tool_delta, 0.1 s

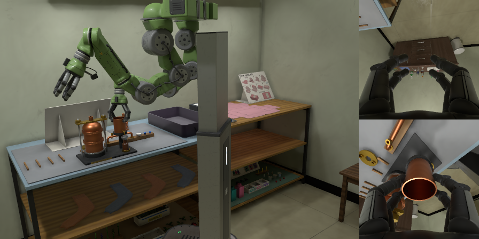R -373 481 1804, -5 97 -24, 98 0 -20, 52, tips 19 -34 146, 18 35 146, -18 35 146, -18 -34 146. L -469 214 1224, -52 82 -25, 43 0 -90, 45, tips 18 31 146, 18 -31 147, -18 -31 147, -18 31 146. Base. Camera 1454, -1 26 96, 100 4 0

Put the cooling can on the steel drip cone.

R501500501500500500487t500501500i500498500m500498500r500502500 L500500500500500500501t500501500i500500500m500500500r500500500
